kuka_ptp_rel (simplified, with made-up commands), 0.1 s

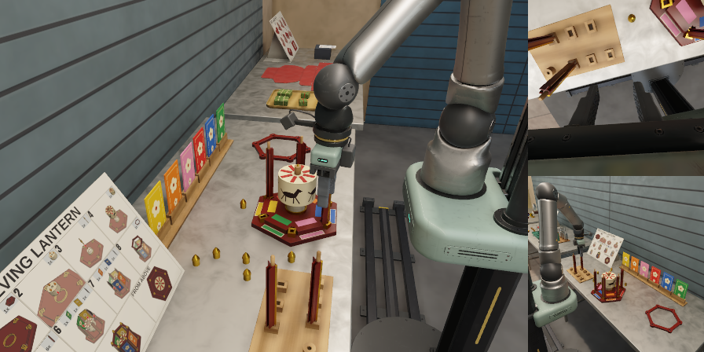R joints -62 11 -24 124 6 47 45, 338 250 1069, 0 0 -100, -18 -98 0, 43. Torso joints 595. Base. Camera 322 930 1514, 18 -84 -52, -98 -21 0

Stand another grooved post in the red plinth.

PTP_REL {A1 -0.88, A2 2.78, A3 1.53, A4 -3.74, A5 0.36, A6 1.11, A7 0.37}
